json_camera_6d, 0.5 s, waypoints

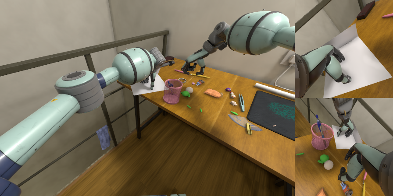R 239 -120 622, 13 81 58, -91 -13 39, 16, tips 17 25 106, 17 69 107, 6 43 74, -10 41 66. L 10 -83 692, -1 78 63, 39 58 -71, 60, tips 15 -9 124, 21 -84 125, 5 -84 125, -12 -85 122. Camera 1124, 0 -78 -63
{"right": {"position": [0.239, -0.120, 0.622], "rotation": [-0.387, 0.578, -0.718, -0.912, -0.128, 0.389], "gripper": 0.016, "thumb": [0.017, 0.025, 0.106], "index": [0.017, 0.069, 0.107], "middle": [0.006, 0.043, 0.074], "ring": [-0.010, 0.041, 0.066]}, "left": {"position": [0.010, -0.083, 0.692], "rotation": [0.921, -0.238, 0.308, 0.390, 0.581, -0.715], "gripper": 0.060, "thumb": [0.015, -0.009, 0.124], "index": [0.021, -0.084, 0.125], "middle": [0.005, -0.084, 0.125], "ring": [-0.012, -0.085, 0.122]}}

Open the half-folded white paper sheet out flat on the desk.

{"right": {"position": [0.239, -0.120, 0.622], "rotation": [-0.387, 0.579, -0.718, -0.913, -0.129, 0.388], "gripper": 0.016, "thumb": [0.017, 0.025, 0.106], "index": [0.017, 0.069, 0.107], "middle": [0.006, 0.043, 0.074], "ring": [-0.010, 0.041, 0.066]}, "left": {"position": [0.018, -0.094, 0.680], "rotation": [0.913, -0.248, 0.323, 0.407, 0.575, -0.709], "gripper": 0.060, "thumb": [0.016, -0.009, 0.124], "index": [0.021, -0.084, 0.125], "middle": [0.004, -0.084, 0.125], "ring": [-0.012, -0.085, 0.122]}}
